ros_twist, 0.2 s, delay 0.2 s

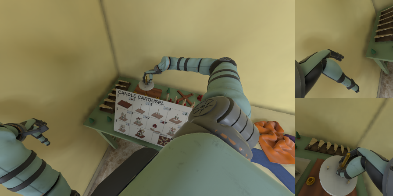R 480 -416 185, -7 41 -91, 99 17 0, 15, tips 12 24 104, 20 50 105, 5 53 105. L 441 154 264, 0 0 -100, -100 0 0, 81, tips 13 10 103, 18 -89 104, 3 -90 105. Base. Head -41 49. Camera 71 -54 667, 47 -43 -77, -66 -75 3

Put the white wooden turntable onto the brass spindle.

right_twist: {linear: {x: -0.002, y: 0.001, z: -0.166}, angular: {x: 0.00, y: 0.00, z: 0.00}}
right_gripper: {position: 0.000}
right_thumb: {thumb_x: 0.000, thumb_y: 0.000, thumb_z: 0.000}
right_index: {index_x: 0.000, index_y: 0.000, index_z: 0.000}
right_middle: {middle_x: 0.000, middle_y: 0.000, middle_z: 0.000}
left_twist: {linear: {x: 0.000, y: 0.000, z: 0.000}, angular: {x: 0.00, y: 0.00, z: 0.00}}
left_gripper: {position: 0.081}
left_thumb: {thumb_x: 0.000, thumb_y: 0.000, thumb_z: 0.000}
left_index: {index_x: 0.000, index_y: 0.000, index_z: 0.000}
left_middle: {middle_x: 0.000, middle_y: 0.000, middle_z: 0.000}
cmd_vel: {linear: {x: 0.000, y: 0.000}, angular: {z: 0.00}}
head: {pan: 0.00, tilt: 0.00}
